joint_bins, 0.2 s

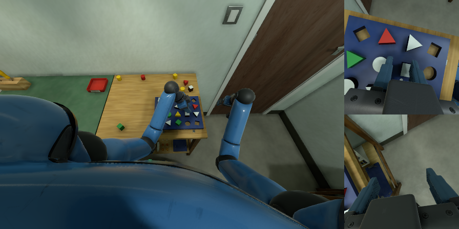R joints 0 17 113 0 -104 0, 585 -214 880, 43 0 -90, 0 -100 0, 94. L joints -13 15 110 26 -107 -47, 513 18 857, 15 -47 -87, -95 -32 0, 35. Torso joints 577. Base. Camera 93 17 1486, 48 13 -87, 25 -97 0

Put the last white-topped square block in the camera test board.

128 128 129 128 128 128 255 129 149 100 117 134 135 116 128 128 128 128
